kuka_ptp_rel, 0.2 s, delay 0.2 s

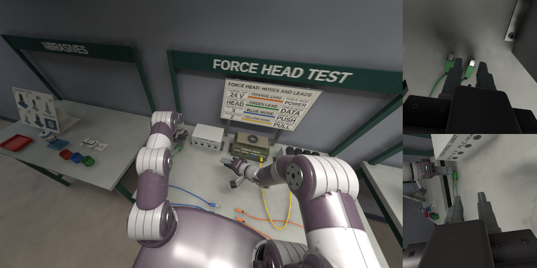R joints -10 -7 72 98 122 46 -93, 416 10 1009, 47 70 -54, 1 -62 -78, 27. L joints 16 58 14 63 -1 46 -18, 554 331 895, 0 1 -100, -4 -100 -1, 27. Torso joints 759. Base. Camera 18 24 1635, 65 19 -73, 29 -96 0

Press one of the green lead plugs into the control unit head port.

L: PTP_REL {A1 -0.05, A2 1.22, A3 0.07, A4 -0.78, A5 -0.01, A6 -0.51, A7 0.06}
